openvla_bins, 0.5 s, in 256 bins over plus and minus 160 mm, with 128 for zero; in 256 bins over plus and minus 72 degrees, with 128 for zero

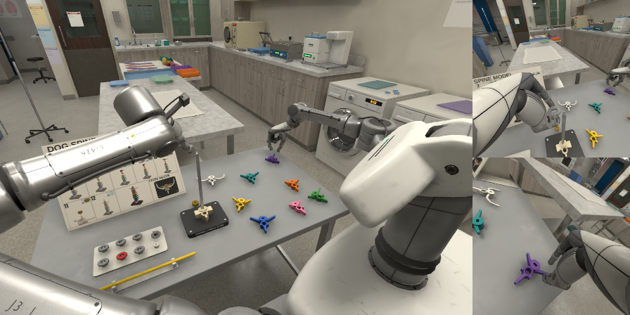R 195 -46 1194, -4 90 43, -88 -24 41, 10, tips 15 32 134, 16 69 135, 7 47 80, -11 44 72. L -147 -34 691, 43 60 68, 49 48 -73, 10, tips 15 -32 134, 16 -68 135, 7 -47 75, -11 -45 67. Base. Camera 1394, 0 -86 -51

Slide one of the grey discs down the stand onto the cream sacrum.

128 128 128 128 128 128 25 128 128 128 128 128 128 128 128 128 128 128 128 136 127 132 128 127 128 0 128 128 128 128 128 128 128 128 128 128 128 128 128 128 128
